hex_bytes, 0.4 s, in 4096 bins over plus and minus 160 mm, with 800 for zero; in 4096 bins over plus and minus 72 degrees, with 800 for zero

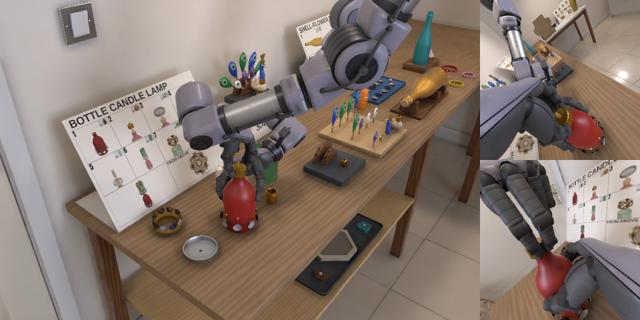R -4 652 859, -15 51 -85, -99 0 17, 73, tips 15 5 125, 25 93 126, 5 93 125, -15 90 122, -37 90 109. L -7 571 855, 0 100 0, -70 0 -72, 29, tips 16 -25 124, 23 -70 125, 5 -69 125, -12 -41 58, -27 -38 54. Base. Camera 742, 0 54 84, 100 1 0

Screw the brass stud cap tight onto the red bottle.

8008008008008008006478008008008008008008008008008008008008008008008027F480B7FA7F9397A5A80384980A8027CF8048007C7809800800800800800800800800800
